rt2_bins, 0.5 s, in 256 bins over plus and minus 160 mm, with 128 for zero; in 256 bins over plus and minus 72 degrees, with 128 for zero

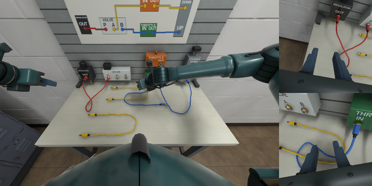R 537 -15 99, 61 33 -72, 48 -88 1, 34. L 425 395 201, 63 2 -78, 1 -100 -1, 34. Base. Head 0 45. Camera 111 0 455, 71 0 -70, 0 -100 0

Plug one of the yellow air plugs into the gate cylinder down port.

0 112 184 123 129 127 162 177 128 128 128 128 128 128 176 128 128 128 128 128
